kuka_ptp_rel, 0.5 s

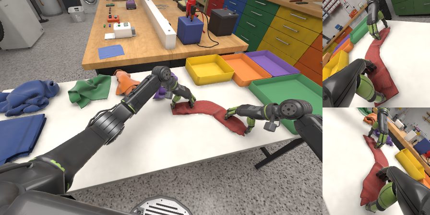R joints 39 50 -39 91 78 -64 -30, 516 -259 16, 0 1 -100, 63 78 1, 84, tips 15 -1 124, 21 99 124, 4 98 124, -12 92 122, -28 94 107. L joints 53 6 -37 61 59 -76 -44, 577 3 17, 0 0 -100, -29 96 0, 80, tips 15 -2 125, 21 -97 125, 4 -96 125, -13 -92 122, -27 -93 108. Torso joints 382. Base. Head 11 49. Camera 99 14 547, 64 13 -76, 20 -98 0

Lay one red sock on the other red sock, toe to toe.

R: PTP_REL {A1 -0.29, A2 0.49, A3 0.24, A4 0.25, A5 0.36, A6 0.03, A7 -0.22}
R: GRIP(82.5)
R: SET_thumb({thumb_x 0.2, thumb_y 1.0, thumb_z 0.0})
R: SET_index({index_x -0.7, index_y -4.7, index_z 0.7})
R: SET_middle({middle_x 0.3, middle_y -2.7, middle_z 0.8})
L: PTP_REL {A1 -0.28, A2 0.43, A3 0.12, A4 0.59, A5 0.11, A6 -0.20, A7 0.01}
L: GRIP(83.2)
L: SET_index({index_x 0.0, index_y 5.1, index_z 0.5})
L: SET_middle({middle_x -1.0, middle_y 3.3, middle_z 0.8})
